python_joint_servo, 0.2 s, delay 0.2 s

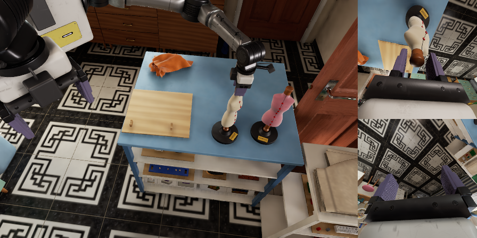R joints 114 20 -80 63 103 -115 48, 587 -136 729, 0 0 -100, 0 100 0, 94. L joints 69 54 -69 71 77 -89 -121, 593 465 342, 0 0 -100, 69 -72 0, 42. Torso joints 589. Base. Camera 891 -149 1029, -42 40 -82, 68 73 1
right.servo_j([1.981, 0.347, -1.400, 1.102, 1.798, -2.013, 0.840])
right.gripper.move(0.094)
left.servo_j([1.197, 0.940, -1.208, 1.241, 1.345, -1.556, -2.115])
left.gripper.move(0.042)
torso.move(0.589)
base.move(0.000, 0.000, 0.000)

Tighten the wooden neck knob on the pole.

right.servo_j([1.981, 0.346, -1.400, 1.101, 1.798, -2.013, 0.840])
left.servo_j([1.223, 0.947, -1.198, 1.260, 1.351, -1.594, -2.107])
left.gripper.move(0.082)
